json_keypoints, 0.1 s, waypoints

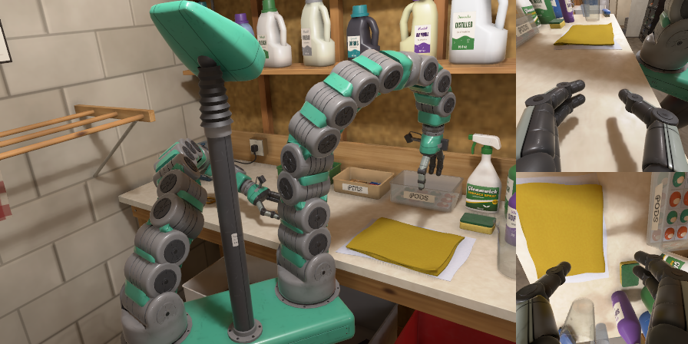R 107 -659 192, 10 -2 -99, 52 -85 8, 91, tips 0 -55 146, 12 54 147, -12 54 147. L 382 -270 53, -75 -52 -41, -54 84 -6, 48, tips 0 33 145, 12 -32 147, -12 -32 146. Camera -921 160 701, 91 -25 -34, -30 -95 -10
{"right": {"points": [94.8, -656.4, 311.3, 77.9, -612.2, 187.8, 136.3, -706.6, 196.2], "thumb": [0.0, -54.7, 145.8], "index": [11.5, 53.8, 146.9], "middle": [-11.5, 53.7, 146.8]}, "left": {"points": [472.5, -207.6, 101.3, 363.7, -241.2, 50.6, 400.4, -298.1, 54.7], "thumb": [0.0, 32.8, 145.5], "index": [11.5, -32.1, 146.5], "middle": [-11.5, -32.3, 146.4]}}

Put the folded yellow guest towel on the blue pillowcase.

{"done": true}
